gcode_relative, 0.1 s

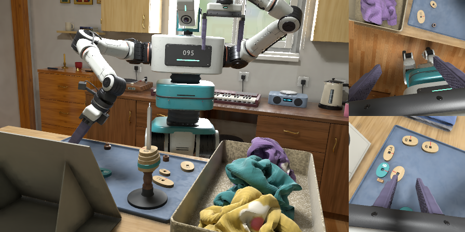R 518 -409 120, -8 -57 -82, -99 14 0, 45. L 280 120 455, 0 0 -100, 0 -100 0, 128. Base. Camera 1606 -98 514, -97 3 -25, 2 100 4

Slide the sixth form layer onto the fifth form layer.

T1 G91 G1 X-3.2 Y-13.5 Z-4.4 A0.0 B0.0 C-3.3 S45.0
